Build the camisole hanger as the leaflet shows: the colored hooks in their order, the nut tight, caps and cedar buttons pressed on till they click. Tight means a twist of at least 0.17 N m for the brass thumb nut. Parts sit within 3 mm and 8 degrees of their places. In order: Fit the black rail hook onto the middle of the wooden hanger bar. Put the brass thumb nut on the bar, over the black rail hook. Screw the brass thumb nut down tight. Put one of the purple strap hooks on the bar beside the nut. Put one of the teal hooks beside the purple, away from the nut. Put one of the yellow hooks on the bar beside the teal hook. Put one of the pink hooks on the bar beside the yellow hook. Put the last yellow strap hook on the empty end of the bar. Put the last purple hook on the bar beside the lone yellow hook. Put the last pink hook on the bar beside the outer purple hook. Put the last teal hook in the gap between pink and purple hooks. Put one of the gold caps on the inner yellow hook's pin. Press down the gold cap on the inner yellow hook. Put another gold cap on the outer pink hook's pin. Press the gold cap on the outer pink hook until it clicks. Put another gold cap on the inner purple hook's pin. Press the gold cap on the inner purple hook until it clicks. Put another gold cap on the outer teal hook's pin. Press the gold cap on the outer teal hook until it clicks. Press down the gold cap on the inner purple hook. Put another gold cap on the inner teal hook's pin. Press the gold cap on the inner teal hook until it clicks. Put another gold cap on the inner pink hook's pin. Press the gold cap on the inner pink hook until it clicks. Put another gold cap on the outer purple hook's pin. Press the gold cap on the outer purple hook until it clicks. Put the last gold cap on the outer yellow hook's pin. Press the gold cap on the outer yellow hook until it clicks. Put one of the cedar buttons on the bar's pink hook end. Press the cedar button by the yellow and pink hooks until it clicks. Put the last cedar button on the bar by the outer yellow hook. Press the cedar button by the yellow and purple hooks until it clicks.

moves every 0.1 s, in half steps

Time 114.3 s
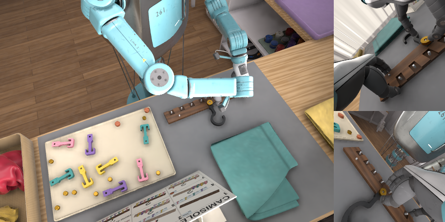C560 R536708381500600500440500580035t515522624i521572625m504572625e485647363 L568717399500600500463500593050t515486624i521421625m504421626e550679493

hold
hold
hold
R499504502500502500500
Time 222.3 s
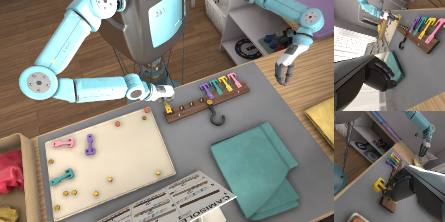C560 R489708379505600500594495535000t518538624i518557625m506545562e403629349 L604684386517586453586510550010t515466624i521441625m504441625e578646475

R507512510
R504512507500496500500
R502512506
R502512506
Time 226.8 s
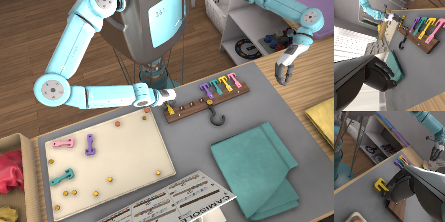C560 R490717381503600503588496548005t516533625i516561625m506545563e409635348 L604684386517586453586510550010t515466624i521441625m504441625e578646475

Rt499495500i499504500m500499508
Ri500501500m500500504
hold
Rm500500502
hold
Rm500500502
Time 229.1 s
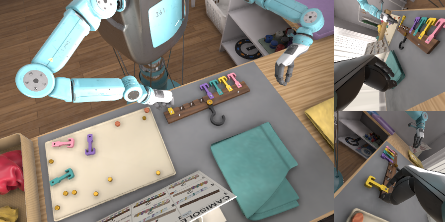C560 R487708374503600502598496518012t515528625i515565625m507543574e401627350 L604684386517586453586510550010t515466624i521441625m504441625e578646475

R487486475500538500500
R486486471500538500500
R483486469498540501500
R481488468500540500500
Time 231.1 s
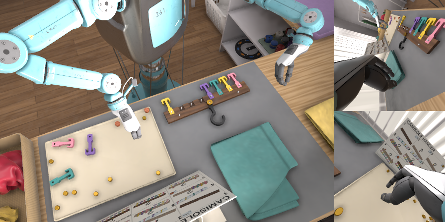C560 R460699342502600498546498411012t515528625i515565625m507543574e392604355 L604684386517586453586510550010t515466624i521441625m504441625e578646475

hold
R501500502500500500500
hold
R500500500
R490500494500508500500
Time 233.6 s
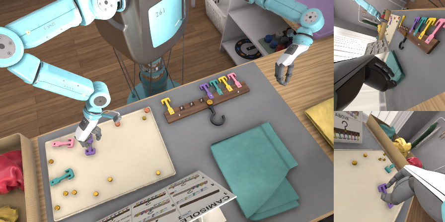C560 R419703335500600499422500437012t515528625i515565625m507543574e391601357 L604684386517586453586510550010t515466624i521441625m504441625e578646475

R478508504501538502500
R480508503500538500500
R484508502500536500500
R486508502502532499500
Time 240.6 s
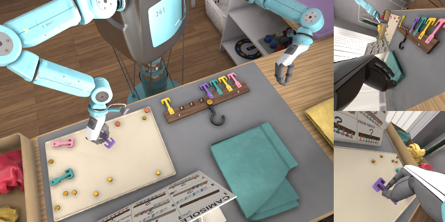C560 R431701337506599509444511418000t517537624i516556625m507545563e390600358 L604684386517586453586510550010t515466624i521441625m504441625e578646475

R541490507503464497500t501522491
R544490508503462497500
R544492510505462496500
R544492510505464496500
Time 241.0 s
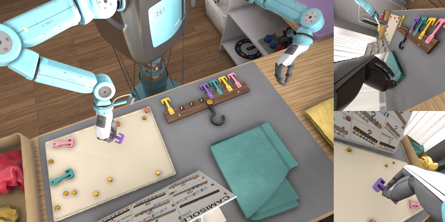C560 R440699339505599514469515406000t517537624i516556625m507545563e390600357 L604684386517586453586510550010t515466624i521441625m504441625e578646475

R545492512506464498500
R546492514506462498500
R547494514506462498500
R548496516506462498500
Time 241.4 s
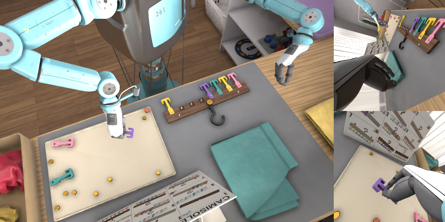C560 R450698342501598519496519402000t517537624i516556625m507545563e391602356 L604684386517586453586510550010t515466624i521441625m504441625e578646475

R549496518506462498500
R549496519504464501500
R550498523504464501500
R538500518504472499500
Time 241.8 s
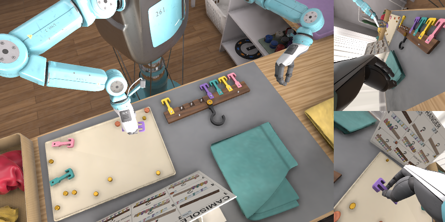C560 R460697347495597522523523405000t517537624i516556625m507545563e393607354 L604684386517586453586510550010t515466624i521441625m504441625e578646475

R517500508502486499500
R502500501
hold
hold
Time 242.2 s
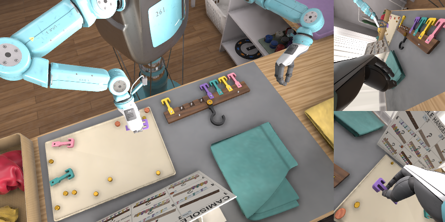C560 R462697348494597523529523407000t517537624i516556625m507545563e394608353 L604684386517586453586510550010t515466624i521441625m504441625e578646475

R520500511502484501500
R539500522504468501500
R547500528504464501500
R546502531505464503500
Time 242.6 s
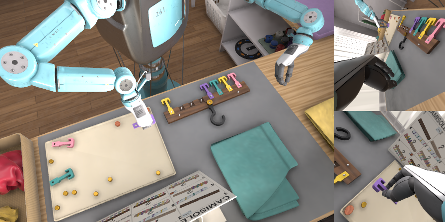C560 R470697352488597523548526416000t516537624i516556625m507545563e396614352 L604684386517586453586510550010t515466624i521441625m504441625e578646475

R545502533505462503500
R545502533505462503500t500522491
R543502534505462503500
R539504535505462503500
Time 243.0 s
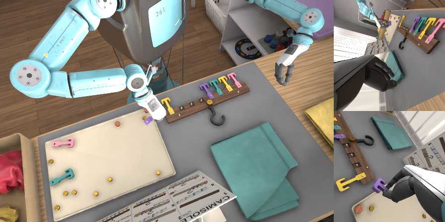C560 R479697359479595522569530434000t515537624i516556625m507545563e402624349 L604684386517586453586510550010t515466624i521441625m504441625e578646475

R536506533503464503500
R534506534503464503500
R533506535503462503500
R533506535504462505500
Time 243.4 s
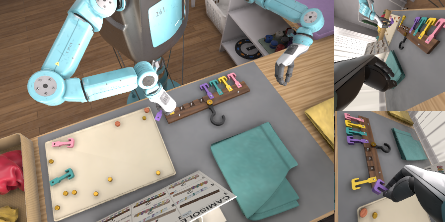C560 R486699366471594517583534456000t513538624i516556625m507545563e409633347 L604684386517586453586510550010t515466624i521441625m504441625e578646475

R533508535504464505500t504522491
R532508533503464503500
R528510532501462504500e544526494
R526510532502462506500
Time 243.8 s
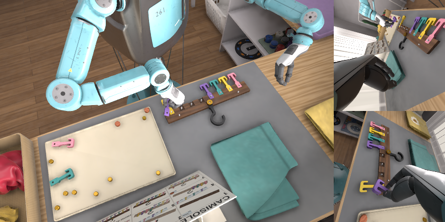C560 R492701373464593509591537481000t513538624i516556625m507545563e418640346 L604684386517586453586510550010t515466624i521441625m504441625e578646475

R523510531502464506500
R521510530501464504500
R520510528501462504500t505522491
R518510526500462506500
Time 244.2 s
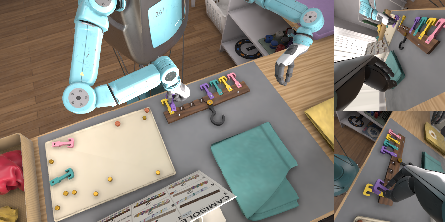C560 R496703379459591499591541506000t514537624i516556625m507545563e427645346 L604684386517586453586510550010t515466624i521441625m504441625e578646475

R517510524500464506500
R515510523499466504500
R512510520499470502500
R509510518499474502500
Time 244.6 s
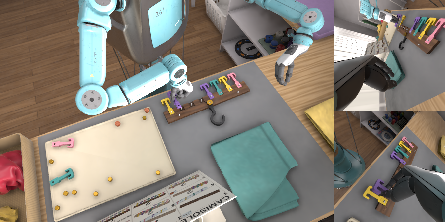C560 R499705383457590488585544528000t514537624i516556625m507545563e435649347 L604684386517586453586510550010t515466624i521441625m504441625e578646475

R511510516499480502500
R510512514501484502500
R507512510501488502500
R505510509501492502500
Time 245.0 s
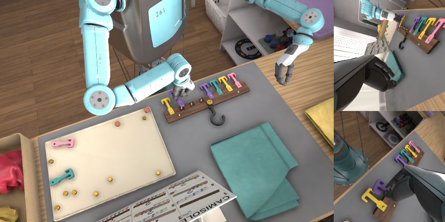C560 R501707385457589483581546537000t514537624i516556625m507545563e440651348 L604684386517586453586510550010t515466624i521441625m504441625e578646475

R504510507500494500500
R504510507t506522491
R502508506
R501508504
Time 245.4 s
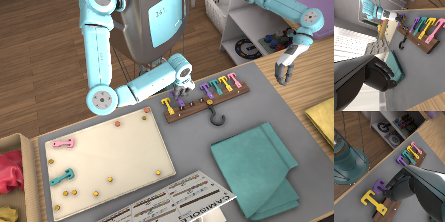C560 R501709387458589483580546538000t515537624i516556625m507545563e441652349 L604684386517586453586510550010t515466624i521441625m504441625e578646475

R502508501
R502508501
R501506502
R500506500
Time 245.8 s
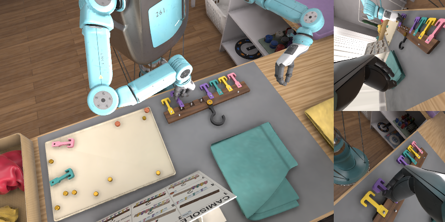C560 R502711387458589483580546538000t516537624i516556625m507545563e441653349 L604684386517586453586510550010t515466624i521441625m504441625e578646475

R500504500
hold
hold
R499500498504500491500
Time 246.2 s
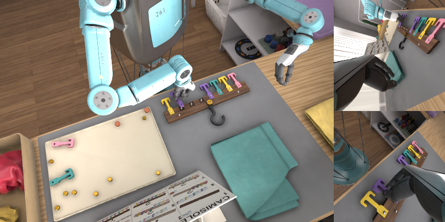C560 R502711387459589483581545538000t516537624i516556625m507545563e441653349 L604684386517586453586510550010t515466624i521441625m504441625e578646475

R497502497509502479500
R495502495511502474500
R495502495511502474500
R496504495512502476500
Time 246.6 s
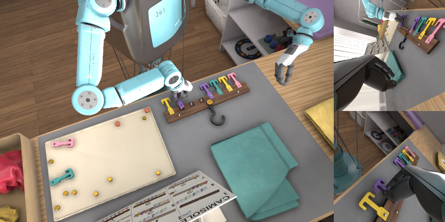C560 R502712387475596491588526540000t516537624i516556625m507545563e430651349 L604684386517586452586510550010t515466624i521441625m504441625e578646475

R497504497512500476500
R495504497511500474500
R495504497511502474500
R496504495511502474500
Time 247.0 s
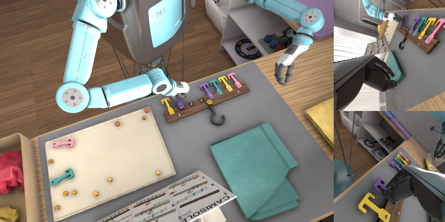C560 R502713386494600499591506541000t516537624i516556625m507545563e419647349 L604684386517586453586510550010t515466624i521441625m504441625e578646475

R496504495510502476500
R497502497506502486500
hold
Rt502522491
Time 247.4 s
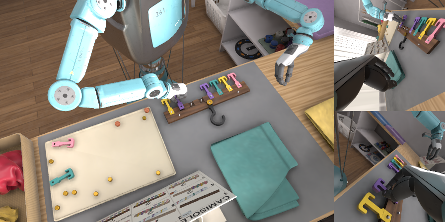C560 R501713386503600503592496540000t517537624i516556625m507545563e414645350 L604684386517586453586510550010t515466624i521441625m504441625e578646475

hold
hold
R500500500501496498500
R500502500501494498500
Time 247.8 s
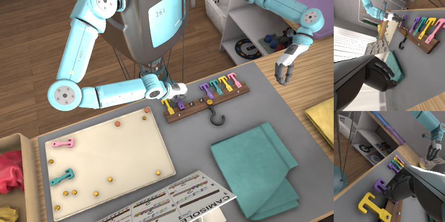C560 R502713386503600503591496541000t516537624i516556625m507545563e414645350 L604684386517586453586510550010t515466624i521441625m504441625e578646475

R500504500
R501504502
R501506502
R500506500
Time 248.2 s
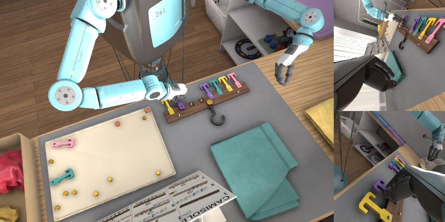C560 R502714386504600503591495542000t516537624i516556625m507545563e414645350 L604684386517586453586510550010t515466624i521441625m504441625e578646475

R500504500
hold
hold
hold
R499502498501500502500
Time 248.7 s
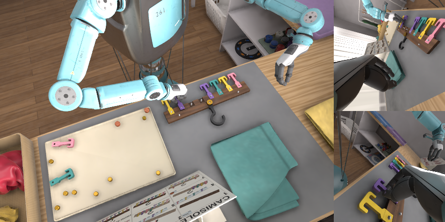C560 R502715386504600503591495542000t516537624i516556625m507545563e415645350 L604684386517586453586510550010t515466624i521441625m504441625e578646475

R499504498503500503500
R500506500
R500506500
R500508500
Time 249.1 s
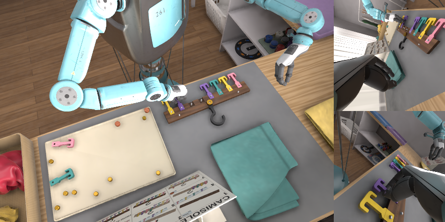C560 R501716386502600505591496542000t516537624i516556625m507545563e415645350 L604684386517586453586510550010t515466624i521441625m504441625e578646475

R500506500
R500504500
hold
hold
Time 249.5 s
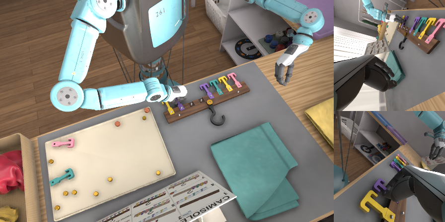C560 R501717386502600505591496542000t516537624i516556625m507545563e415646350 L604684386517586453586510550010t515466624i521441625m504441625e578646475

hold
Rt501512496i502489496
Rt501500500i500499500
Rt500499500i500501500
Rt500499500i500501500
Rt500498500i500502500
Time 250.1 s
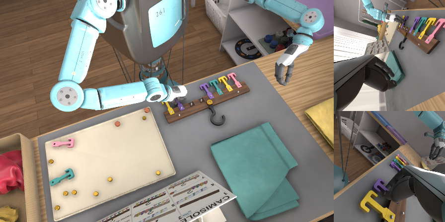C560 R501717386502600505591496542002t516535624i516558625m507545563e415646350 L604684386517586453586510550010t515466624i521441625m504441625e578646475

Rt500498500i499502500
Rt500493500i499507500m500500502
Rm500497504
Rm500499507
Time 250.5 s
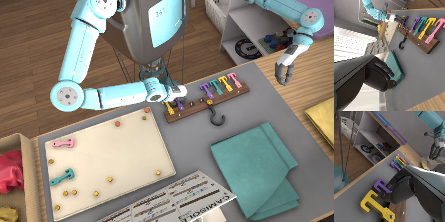C560 R501717386502600505591496542010t516529624i515564625m507543566e415646350 L604684386517586453586510550010t515466624i521441625m504441625e578646475

Rm500500504
Rt499500500m500500503
Rm500500502
hold
Rm500500502
Rm499500502
Rm499500502
Rm500501502
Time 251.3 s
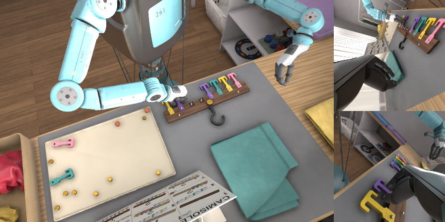C560 R501717386502600505591496542011t515528624i515566626m506543573e415646350 L604684386517586453586510550010t515466624i521441625m504441625e578646475

R500498500
R498494501
R498488499
R497486497
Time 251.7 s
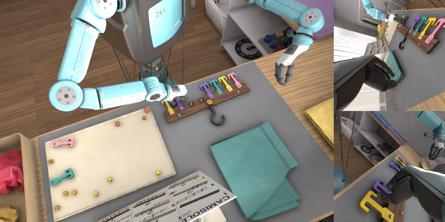C560 R501716386502600505591496542012t515528624i515566626m507544574e415645350 L604684386517586453586510550010t515466624i521441625m504441625e578646475

R495486497
R493484496
R492484494
R487482491
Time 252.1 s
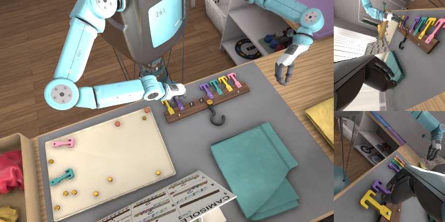C560 R499712385502600505591496542012t515528624i515566626m507544574e413642349 L604684386517586453586510550010t515466624i521441625m504441625e578646475

R482482488
R477482486
R471480485
R465480481
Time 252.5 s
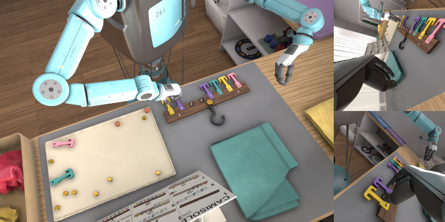C560 R494708382502600505591496542012t515528624i515566626m507544574e408636349 L604684386517586453586510550010t515466624i521441625m504441625e578646475

R461482478
R456484475
R449484473501502502500
R444484470501504502500
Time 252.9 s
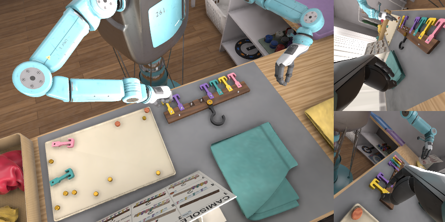C560 R484704376502600505591496541012t515528624i515566626m507544574e401625350 L604684386517586452586510550010t515466624i521441625m504441625e578646475

R439484467500508500500
R434486464500516500500
R428488464500524500500
R425488463498530501500
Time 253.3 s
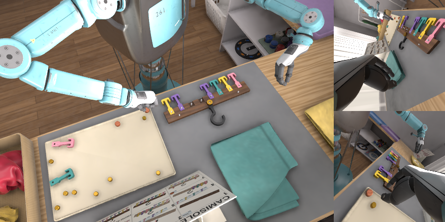C560 R469701369503600504596496528012t515528624i515566626m507544574e393609354 L604684386517586452586510550010t515466624i521441625m504441625e578646475

R423490463499534502500
R423492463501534502500
R421494462500536500500
R417494463498536501500
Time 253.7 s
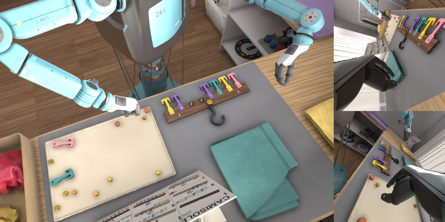C560 R452699361503600503600497502012t515528624i515566626m507544574e383598365 L604684386517586452586510550010t515466624i521441625m504441625e578646475

R412498467499536502500
R412500467501538502500
R412500467500540500500
R410500469500538500500
